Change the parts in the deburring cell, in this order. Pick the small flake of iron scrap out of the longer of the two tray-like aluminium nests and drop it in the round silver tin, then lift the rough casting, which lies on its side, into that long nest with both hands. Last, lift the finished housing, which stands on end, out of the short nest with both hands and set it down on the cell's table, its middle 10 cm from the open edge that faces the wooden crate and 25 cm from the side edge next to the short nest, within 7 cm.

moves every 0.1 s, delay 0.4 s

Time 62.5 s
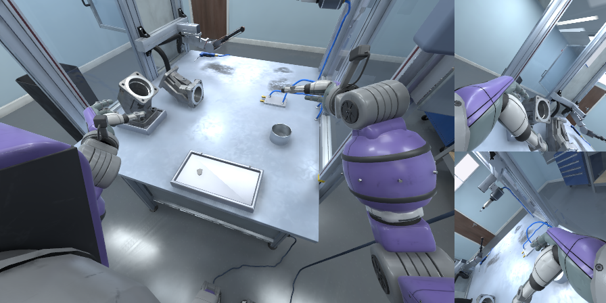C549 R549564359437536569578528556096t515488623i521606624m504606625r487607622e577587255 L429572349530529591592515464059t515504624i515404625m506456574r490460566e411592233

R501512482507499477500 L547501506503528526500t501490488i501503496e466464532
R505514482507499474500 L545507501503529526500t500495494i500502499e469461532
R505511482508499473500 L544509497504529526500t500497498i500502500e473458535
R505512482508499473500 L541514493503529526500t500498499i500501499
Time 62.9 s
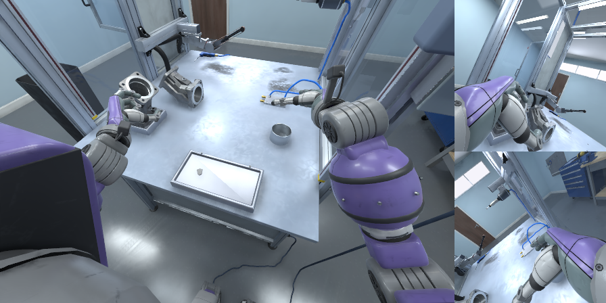C549 R543568353443543571581512558096t515488623i521606624m504606625r487607622e576591251 L447571353548537579568542439035t516489616i516422610m506456574r490460566e401585239

R505513482508498473500 L539517490503529526500t500496499i500504499m500500499r500500499
R505514482508498474500 L533520488503528526500t500498500i500501500m501500500
R506514482508499474500e512499473 L528523485503528525500t500498499i500503499m500500499
R504512484507499478500e511498478 L519523486502525522500t501500500i500499500m500500501
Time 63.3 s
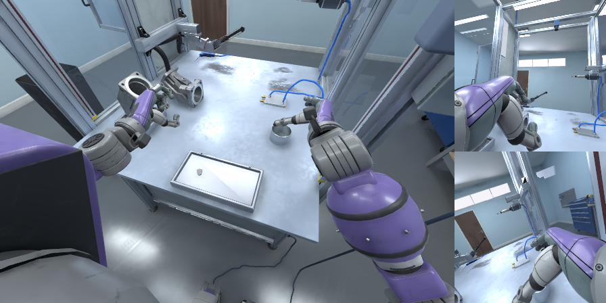C549 R546573345461553576578474558096t515488623i521606624m504606625r487607622e581593241 L466574352559555559518562424026t516482607i516426608m506456574r490460566e388570252

R503508489505499485500 L510519489502519518500i500499500r500500501
R502507493503500490500 L507516490502515514500
R502504494503500491500 L506514490501514513500
R501505495502500493500 L504514491501513512500
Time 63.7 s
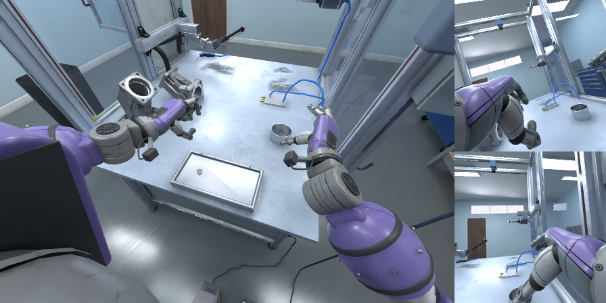C549 R549579338482555581559440554096t515488623i521606624m504606625r487607622e586593230 L480584346555574539464563431022t516479606i517428607m506456574r490460565e383551269

R501503497501499495500 L501512493501512512500
R501502498501500497500 L500512492501512511500
R501501498501500497500 L499512492502512511500
R500502498501500497500 L499513492502512511500e503498506
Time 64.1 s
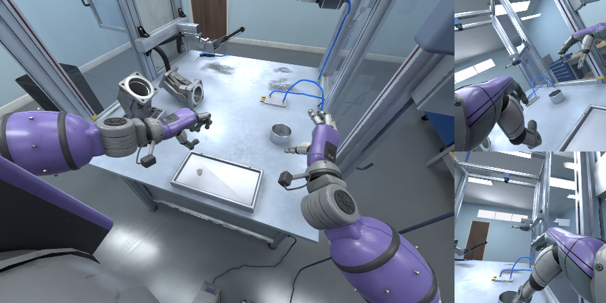C549 R550582334490553584548429551096t515488623i521606624m504606625r487607622e588593224 L482592341545584529437553443023t517480606i517427607m506456575r490460566e384541277

L498514492501513512500
R500501499 L496516490501514513500
L494515490502515514500
L493516490502516515500
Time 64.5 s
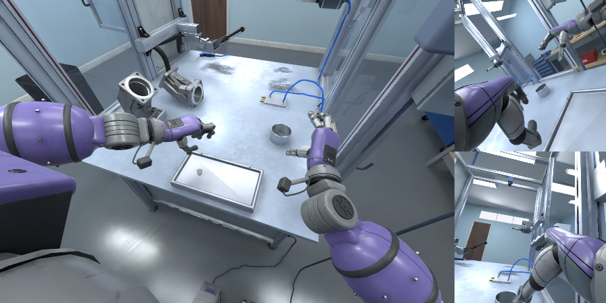C549 R551582333493552585544425550096t515488623i521606624m504606625r487607622e589593222 L482597338536590525421543457023t517480606i517427607m506456575r490460566e385537282

L491518490502518516500
L490520489502519517500
L492515492501514514500
L495510495501509509500
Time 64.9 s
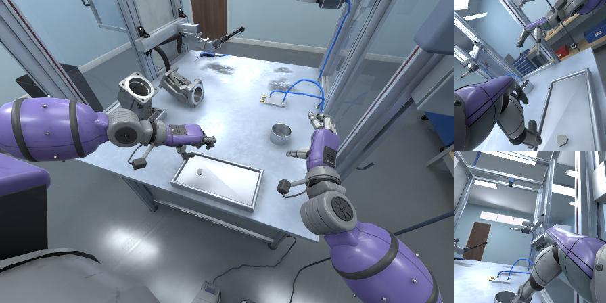C549 R551583333493552585544425550096t515488623i521606624m504606625r487607622e589593222 L479604334522595521407527475023t517480606i517427607m506456575r490460566e386537284

L497505498501505504500
hold
hold
L500500500499499501500
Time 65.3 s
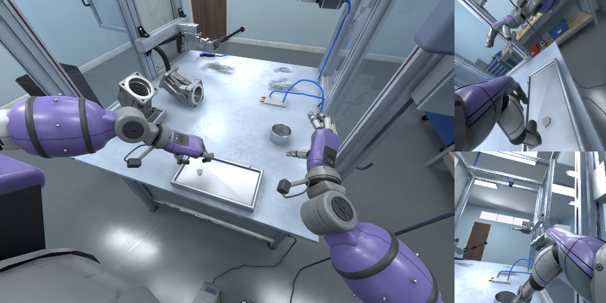C549 R551583333493552585544425550096t515488623i521606624m504606625r487607622e589593222 L475611330506598520400507498023t517480606i517427607m506456575r490460566e388539287

L501503501497498501500
L502508502495497501500
L501515504491496502500
L500521506488494502500
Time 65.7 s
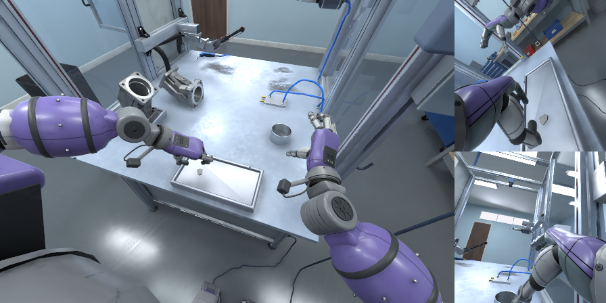C549 R551583333493552585544425550096t515488623i521606624m504606625r487607622e589593222 L474612330505598520400505501023t517480606i517427607m506456575r490460566e389540287

L501522506488494502500
L501520505491495502500
L500516503
L500512501499499500500
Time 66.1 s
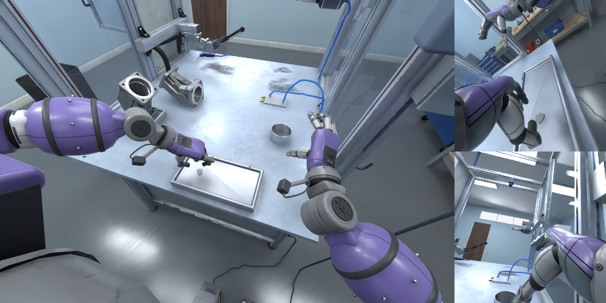C549 R551583333493552585544425550096t515488623i521606624m504606625r487607622e589593222 L475616331502599511400502496023t517480606i517427607m506456575r490460566e391542290

L500508500
L500505499
hold
hold
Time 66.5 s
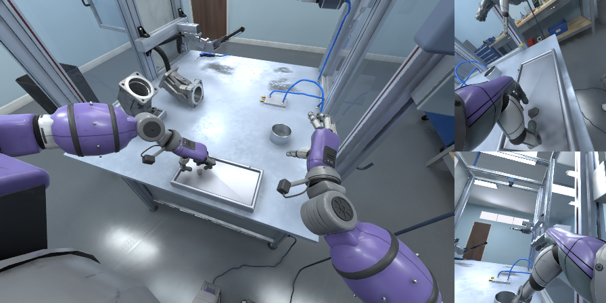C549 R551583333493552585544425550096t515488623i521606624m504606625r487607622e589593222 L475624332500600500401499490023t517480606i517427607m506456575r490460566e395547293

hold
L500500501
L500501501
hold
L500501500
L500501500t500495500i500505500
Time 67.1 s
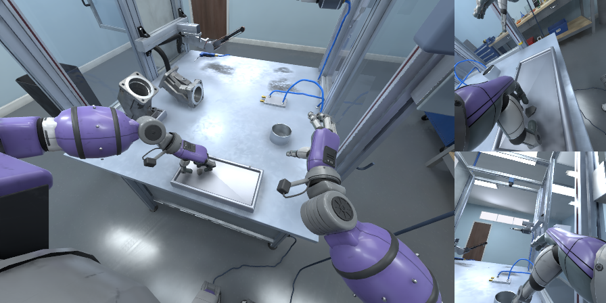C549 R551583333493552585544425550096t515488623i521606624m504606625r487607622e589593222 L475626332500600500401500490023t517480606i517427607m506456575r490460566e396548294

hold
hold
Lt500498500i500505500
hold
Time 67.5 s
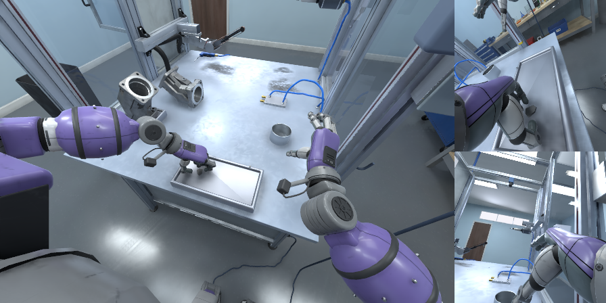C549 R551583333493552585544425550096t515488623i521606624m504606625r487607622e589593222 L475627332500600500401500490023t517480606i517427607m506456575r490460566e396548294

Lt500498500i500505500
Lt501497500i501505500
Li501505500
Lt501497500i501505500
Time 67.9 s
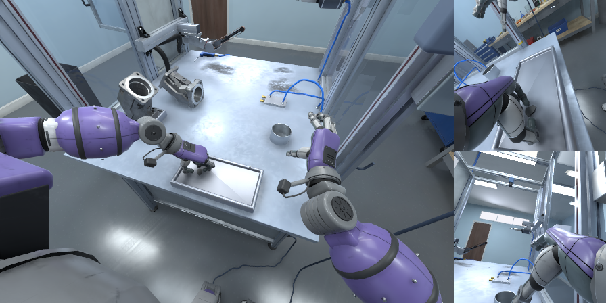C549 R551583333493552585544425550096t515488623i521606624m504606625r487607622e589593222 L475627332500600500401500490015t517475606i517432607m506456575r490460566e396548294

Lt500497500i500505500
Lt500497500i500505500
Lt500499500i500501500
Lt500498498i501502498m500500499r500500499
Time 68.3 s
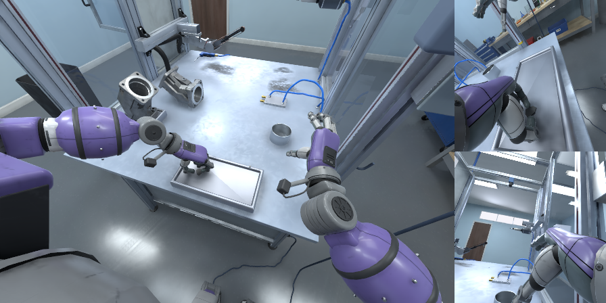C549 R551583333493552585544425550096t515488623i521606624m504606625r487607622e589593222 L475627332500600500401500490010t518472606i518438608m506456575r490460566e396548294

L499501500t500497498i501504497m500500497r500500497
hold
L500501500t500496499i501506498m500500497r500500497
L500502500m500500497r500500497
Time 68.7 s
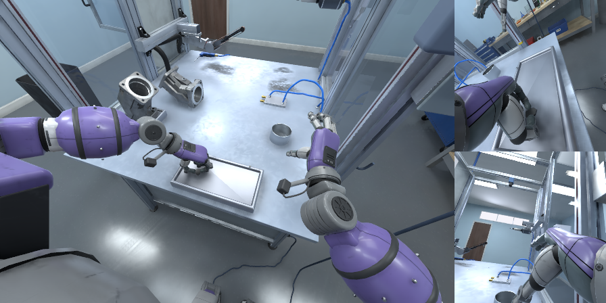C549 R551583333493552585544425550096t515488623i521606624m504606625r487607622e589593222 L475627332500600500401500490006t518470607i518441609m506456575r490460566e396548294

Lm500500497r500500497
Lm500500497r500500497
L500501500
Lm500500497r500499498
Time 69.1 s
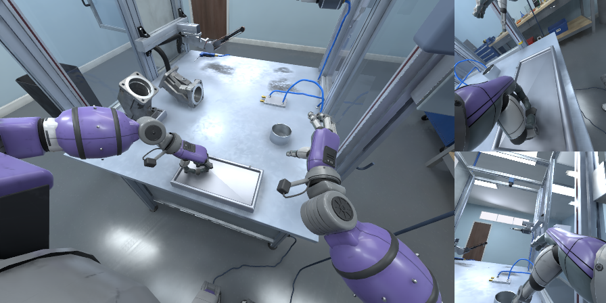C549 R551583333493552585544425550096t515488623i521606624m504606625r487607622e589593222 L475627332500600500401500490006t518469607i519440608m506456571r490460563e396548294

hold
hold
L500497500m500499498r500499499
L500493499
L500490500
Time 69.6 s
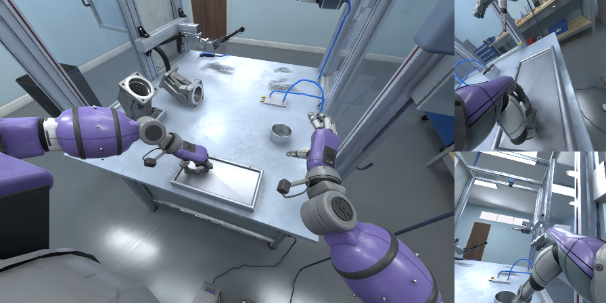C549 R551583333493552585544425550096t515488623i521606624m504606625r487607622e589593222 L475627332500600500401500490006t518469607i519440608m506456567r490460559e396548294

L500489500
L500485500
L500481500
L500477500
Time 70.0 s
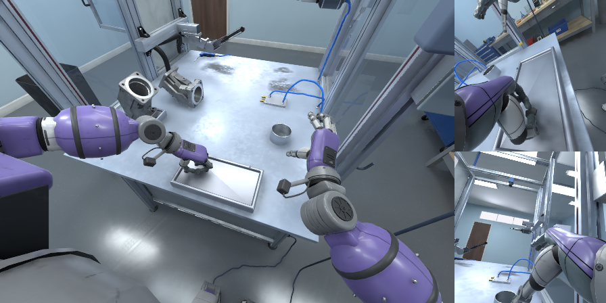C549 R551583333493552585544425550096t515488623i521606624m504606625r487607622e589593222 L475625332500600500401500490006t518469607i519440609m506455565r490458558e395548293

L500475500
L500483500
L500494500
hold
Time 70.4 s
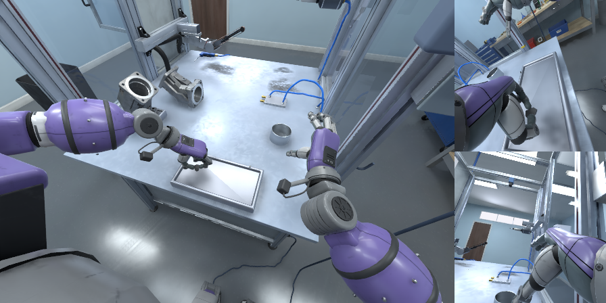C549 R551583333493552585544425550096t515488623i521606624m504606625r487607622e589593222 L475619332500600500401500490006t518469607i519441609m506455564r490458558e394545293

hold
L505499504
L513498509501499499500
L523496517503497497500
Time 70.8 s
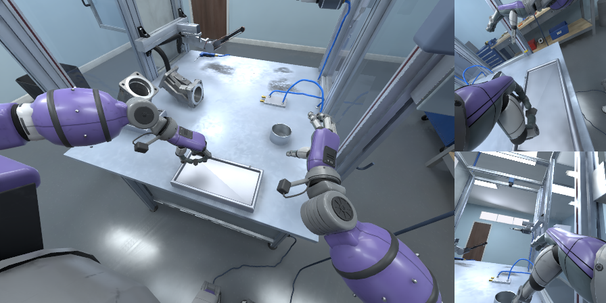C549 R551583333493552585544425550096t515488623i521606624m504606625r487607622e589593222 L475612332500600500401500490006t518469607i519441609m506455564r490458558e393543292

L531495523504496496500
L540494528505496495500
L546493532506496494500e530512525
L549492534506495494500e534511525
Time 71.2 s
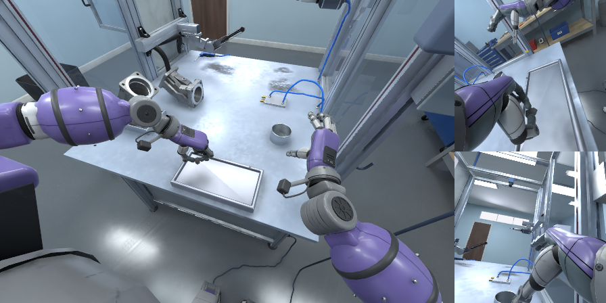C549 R551583333493552585544425550096t515488623i521606624m504606625r487607622e589593222 L478612335501600501401501489006t518469608i519441609m506455564r490458558e396545295

L548492534507495494500e535511523
L549494533507495494500e538512521
L551498530506495494500e541513519
L554499529507495493500e544513517
